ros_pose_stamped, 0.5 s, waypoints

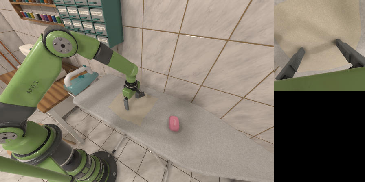R 417 -211 894, 0 0 -100, -100 6 0, 103. Camera 71 -440 1390, 63 35 -70, 49 -87 0
pose: {position: {x: 0.4167, y: -0.2109, z: 0.8939}, orientation: {x: 0.686, y: -0.727, z: -0.001, w: 0.000}}
gripper: {position: 0.1033}

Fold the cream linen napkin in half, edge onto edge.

pose: {position: {x: 0.4170, y: -0.2110, z: 0.8877}, orientation: {x: 0.686, y: -0.728, z: 0.000, w: 0.000}}
gripper: {position: 0.0929}
